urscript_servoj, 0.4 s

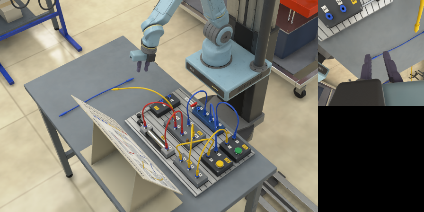R joints 2 11 4 120 -9 37 -87, 505 12 173, 30 2 -95, 94 -19 30, 26. Torso joints 456. Base. Camera 1201 1160 1398, -37 -56 -74, -80 60 -5
servoj([0.0362, 0.1940, 0.0653, 2.0869, -0.1638, 0.6396, -1.5211])
rq_move(163)
set_torso([0.456])
set_base([0.000, 0.000, 0.0000])

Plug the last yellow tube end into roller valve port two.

servoj([-0.0338, 0.2293, -0.0047, 2.0354, -0.4299, 0.6045, -1.4814])
